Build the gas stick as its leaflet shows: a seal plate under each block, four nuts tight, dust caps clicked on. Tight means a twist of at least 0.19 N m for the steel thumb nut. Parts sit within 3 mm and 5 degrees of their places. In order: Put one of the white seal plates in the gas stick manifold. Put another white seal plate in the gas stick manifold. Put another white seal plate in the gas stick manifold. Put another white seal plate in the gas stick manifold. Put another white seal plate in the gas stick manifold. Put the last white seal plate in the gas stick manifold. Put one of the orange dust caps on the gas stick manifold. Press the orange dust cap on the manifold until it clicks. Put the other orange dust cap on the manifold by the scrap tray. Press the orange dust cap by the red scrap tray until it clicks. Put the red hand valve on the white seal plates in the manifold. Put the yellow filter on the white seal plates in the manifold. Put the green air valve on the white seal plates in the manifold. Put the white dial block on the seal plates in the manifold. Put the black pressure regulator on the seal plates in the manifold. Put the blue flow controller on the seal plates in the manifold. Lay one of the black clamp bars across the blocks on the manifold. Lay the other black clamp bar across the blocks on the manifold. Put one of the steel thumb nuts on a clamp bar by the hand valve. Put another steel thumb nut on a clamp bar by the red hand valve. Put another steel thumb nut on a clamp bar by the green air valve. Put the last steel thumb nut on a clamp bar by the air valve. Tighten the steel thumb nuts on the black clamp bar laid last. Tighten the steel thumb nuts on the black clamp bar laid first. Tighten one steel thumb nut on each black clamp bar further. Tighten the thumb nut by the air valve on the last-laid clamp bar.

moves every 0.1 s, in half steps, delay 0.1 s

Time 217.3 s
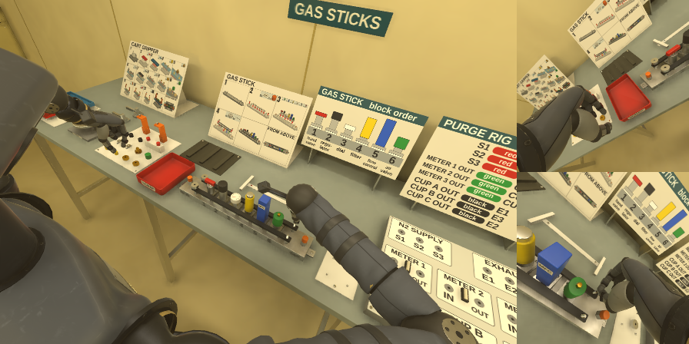C541 R541648367500600500543500590000t510544619i519548620m506545562r490543556l478542551e571596274 L401621407500600500449500414008t515470624i515436625m506457574r490460566l478461559e318581347

Ri498513505m500498511
Ri498512504
Ri499505501
Rm500501501
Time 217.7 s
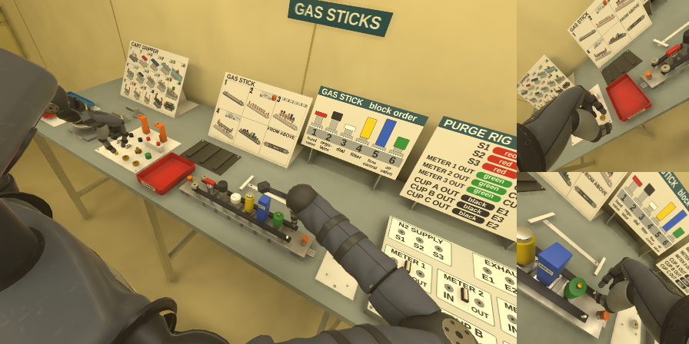C541 R541648367500600500543500590004t515533624i516561625m507543573r490540565l479539559e571596274 L401621407500600500449500414008t515470624i515436625m506457574r490460566l478461559e318581347

hold
hold
R504490499500508500500t500495500i499505500
R510482500498518500500t500490500i499510500
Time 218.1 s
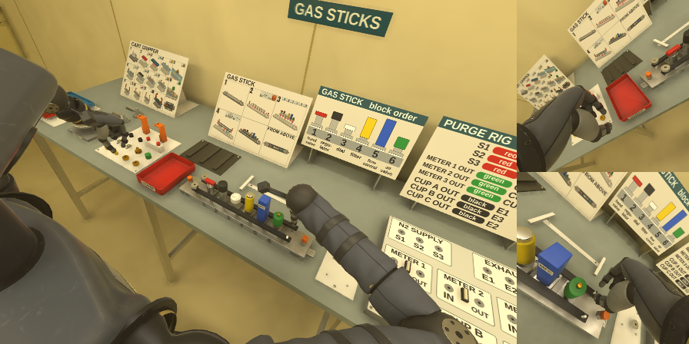C541 R541648367500600500544500590006t515532624i516562625m507544574r490540566l479539559e571596274 L401621407500600500449500414008t515470624i515436625m506457574r490460566l478461559e318581347

R520490501496534499500
R531506501494550499500
R535514500492558498500
R537514499492560498500
